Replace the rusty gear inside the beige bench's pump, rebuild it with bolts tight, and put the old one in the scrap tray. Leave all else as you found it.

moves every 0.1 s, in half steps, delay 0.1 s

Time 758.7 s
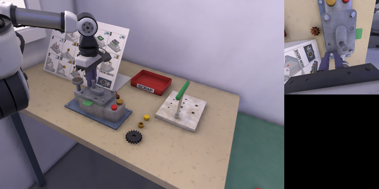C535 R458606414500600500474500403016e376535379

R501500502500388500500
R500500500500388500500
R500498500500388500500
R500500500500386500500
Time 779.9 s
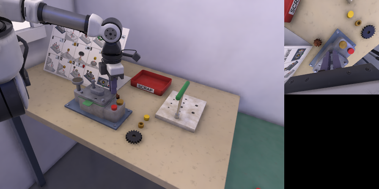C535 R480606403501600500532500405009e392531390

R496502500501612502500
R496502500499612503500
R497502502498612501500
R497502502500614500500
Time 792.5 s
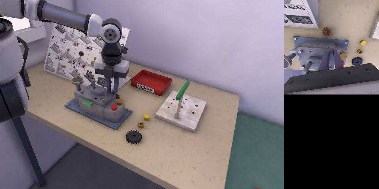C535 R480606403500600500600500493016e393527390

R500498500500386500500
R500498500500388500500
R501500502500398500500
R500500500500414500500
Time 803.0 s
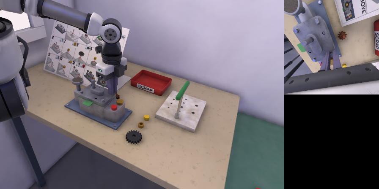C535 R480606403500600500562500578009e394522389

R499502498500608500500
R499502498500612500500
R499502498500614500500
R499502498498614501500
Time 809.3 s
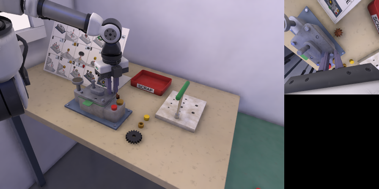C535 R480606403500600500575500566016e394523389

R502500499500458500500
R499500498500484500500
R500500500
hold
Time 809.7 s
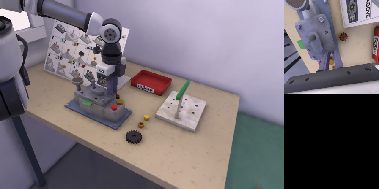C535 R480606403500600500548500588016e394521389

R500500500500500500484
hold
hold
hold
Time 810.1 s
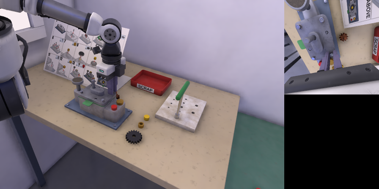C535 R480606403500600500547500588009e394521389

R500500500500506500500
R500500500500528500500
R500500500500556500500
R500500500500586500500
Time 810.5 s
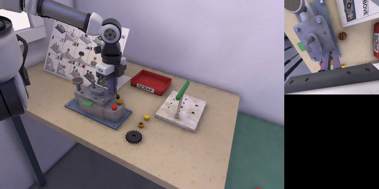C535 R480606403500600500558500581009e394521389

R500500500500606500500e493524504
R500500500500616500500
R500500500500618500500
R499500498500618500500
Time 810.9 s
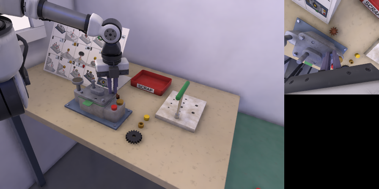C535 R480606403500600500598500521009e393525390

R499502498500618500500
R499502498500620500500
R499502498500620500500
R499502498500620500500
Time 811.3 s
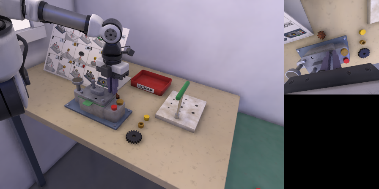C535 R480606403500600500581500441009e393528390

R497502499500618500500
R497502499500618500500e493520500
R497502499500618500500
R496500500500618500500
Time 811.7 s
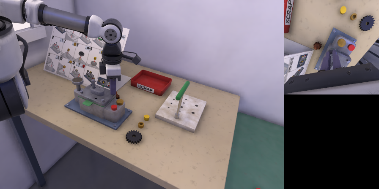C535 R480606403500600500510500401009e392531391

R496500500500618500500
R496500500500616500500
R496500500501610502500
R497500502501598502500
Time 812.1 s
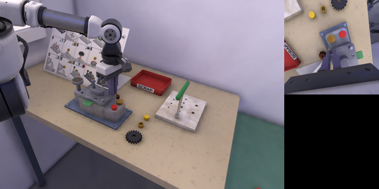C535 R480607403500600499434500425009e391534391

R497500502501584502500
R497500502500572500500
R497500502500562500500
R497500502501552502500
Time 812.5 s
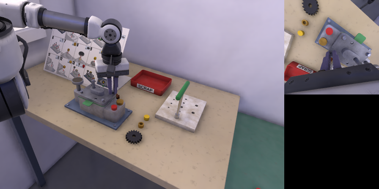C535 R480607403500600499404500473009e391536391

R497500502501544502500
R498500501500536500500
R498502501500532500500
R498502501500530500500
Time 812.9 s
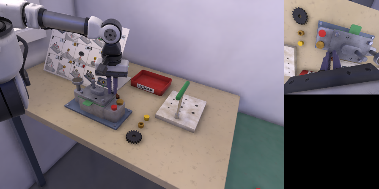C535 R480607403500600499400500503009e391536391

R497502502500528500500
R498502501500526500500
R498502501501524502500
R498502501501520502500
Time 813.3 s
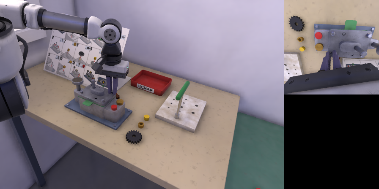C535 R480607403500600499402500520009e391537391

R498502501500514500500
R498502501500510500500
R500500500500498500500
hold
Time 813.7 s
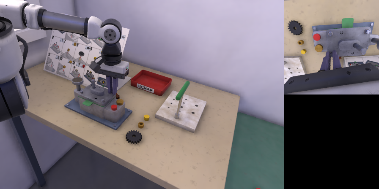C535 R480607403500600500405500530009e391537391

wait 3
R500500500500500500515
R500500500500500500510
hold
hold
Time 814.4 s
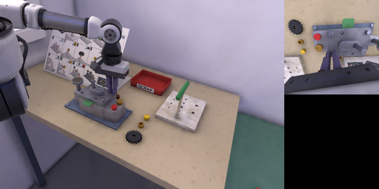C535 R480607403500600500404500528009e391537391

hold
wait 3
R500492500
R501484502500500500504
R503470501
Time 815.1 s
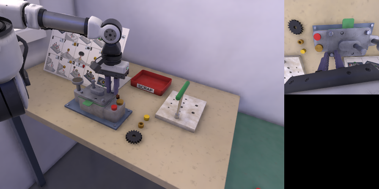C535 R480606403500600500404500528019e391537391

R507460500
R529460494500504500500
R554464488500508500503
R577468483500510500500
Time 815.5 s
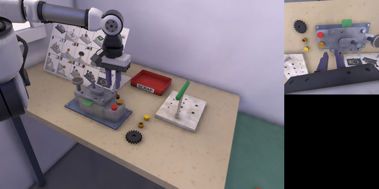C535 R482599403500600500404500529023e393533391

R587468481500512500503
R593468480500512500500
R592468481500512500503
R594468481500512500500
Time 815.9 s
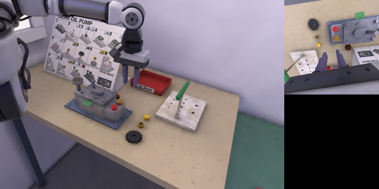C535 R499592399500600500407500536029e409530399

R595468483502512499500
R595472483502510499500
R594476481500508500500
R595486483
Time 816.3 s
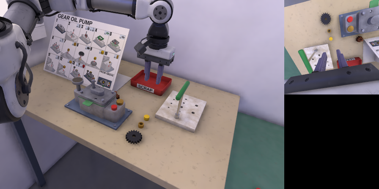C535 R518586395499600500410499544032e428526403

R594498484500502500505
R584514488
R571526489
R543548494501500497500
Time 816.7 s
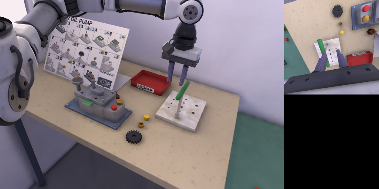C535 R537585392499600500411499546032e448526404

R518564496501500497497
R502564499
R499552498
R499536498
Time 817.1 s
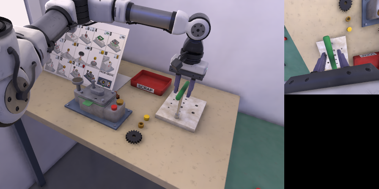C535 R543596391500600500411500546034e454532404

R501522497
R502512499
R501510502
R501508502
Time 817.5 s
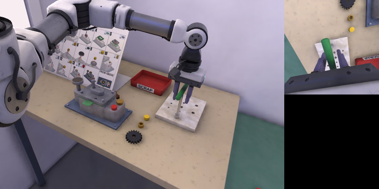C535 R543602391500600500411500546034e454535405

R500506500
R502506499
hold
R500502500
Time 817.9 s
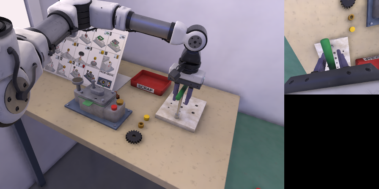C535 R543603391500600500411500546034e454536405

hold
hold
hold
R500500500500500500466
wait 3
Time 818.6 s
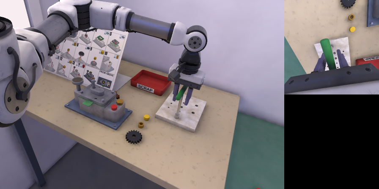C535 R543603391500600500411500546029e454536405

hold
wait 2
R498498501
R498494501
R498490501
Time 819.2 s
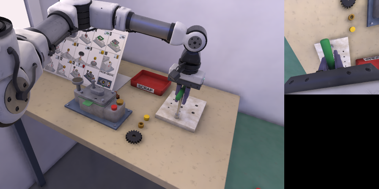C535 R543603391500600500411500546016e454536405

R500484500
R500482500
R500480500
R502476499
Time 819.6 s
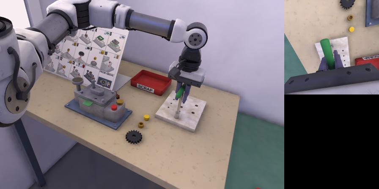C535 R543601391500600500411500546016e454534404

R503462501
R501450502
R495442503
R486442504
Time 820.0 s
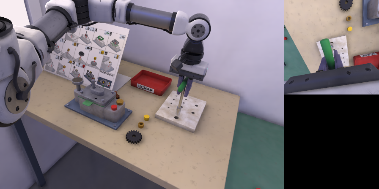C535 R543594391500600500411500546016e454531404

R460448508500494500500
R436458514500486500500
R420464515500482500500
R417466514498482501500
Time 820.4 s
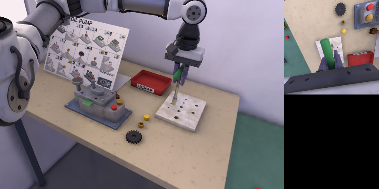C535 R538584392500600500410500543016e446525403

R415466515499482503500
R415468518499484503500
R411478515500488500500
R408488515500494500500
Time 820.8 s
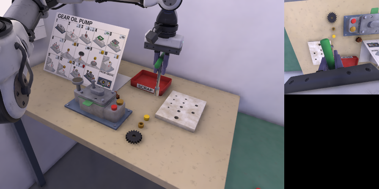C535 R519577396500600500405500530016e429522402

R405494517
R405494517
R405496517
R408494519
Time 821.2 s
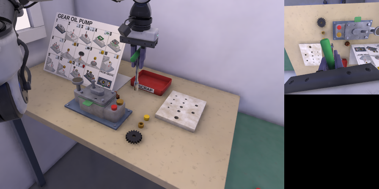C535 R499575399500600500404500528016e409522397

R419496517
R433500513
R454510510
R475518506
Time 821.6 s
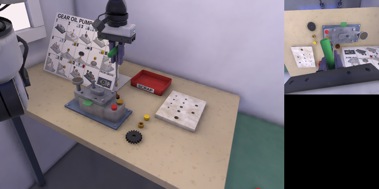C535 R483574402500600500404500528016e393525390

R492520503
R500516500
R502512499
R500510500
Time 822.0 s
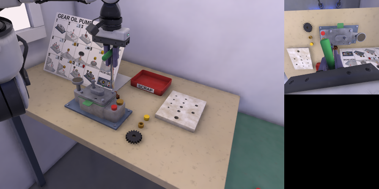C535 R480578403499600500404500528016e391527389

R500508500
R501506502
hold
hold
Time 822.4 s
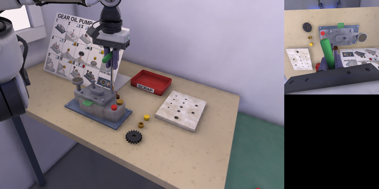C535 R480580403500600500404500528016e391528389

hold
R500500500
hold
R502502499497498499500
R502504499
hold
